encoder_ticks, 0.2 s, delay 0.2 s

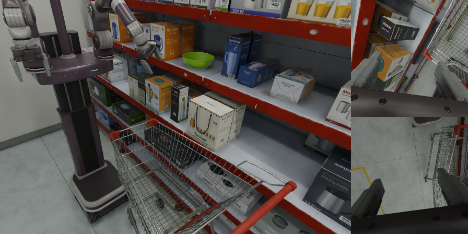R joints 14 0 0 130 0 50 -14, 315 -254 1346, 0 0 -100, 0 100 0, 94. L joints -1 -4 55 72 145 -64 33, 437 297 1322, -2 52 -86, 24 -83 -51, 94. Torso joints 976. Camera 1342 -390 1696, -61 59 -53, 67 74 4
2211,2043,2047,3530,2048,2619,1886,94,2036,2003,2670,2867,3698,1319,2422,94,976

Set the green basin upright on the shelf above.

done
